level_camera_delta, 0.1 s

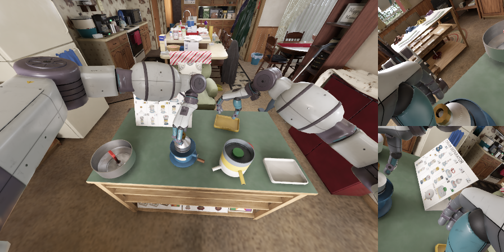R 211 445 547, 0 100 0, -77 0 64, 62, tips 21 17 153, 29 99 154, 6 99 154. L -36 483 424, 0 100 0, 34 0 94, 62, tips 21 -17 153, 30 -99 155, 6 -99 154. Base. Head 0 45. Camera 1457, 0 71 71, 100 0 0

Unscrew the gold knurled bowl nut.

R500501500t500500500i500500500m500500500 L500500500500500500499t500497500i500502500m500501500 B500500500
